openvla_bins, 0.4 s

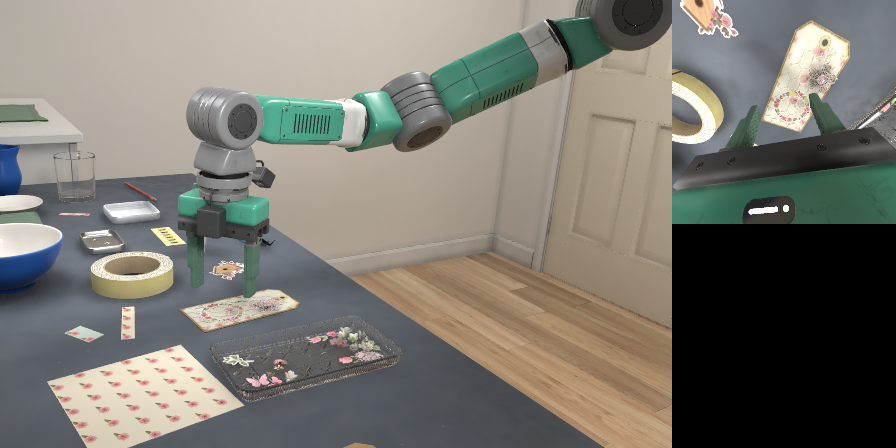R -153 79 857, -6 95 29, 95 14 -27, 68. Base. Camera 378, 6 -95 -30

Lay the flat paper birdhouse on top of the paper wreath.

121 103 188 128 131 129 144 128 128 128
